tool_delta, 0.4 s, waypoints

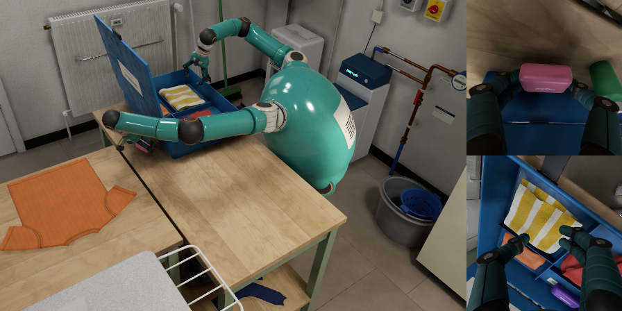R -147 993 1738, -29 95 11, 89 31 -35, 47, tips 0 -33 146, 12 31 147, -12 31 147. L -318 1078 1342, 35 82 45, -79 0 61, 69, tips 0 45 145, 12 -41 147, -12 -42 147. Base. Camera 1925, 3 64 77, 100 -4 0

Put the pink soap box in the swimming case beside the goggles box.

R500500500500500500501t500500500m500500500 L501385439501509508485t500481497i500515498m500515498 B500500500
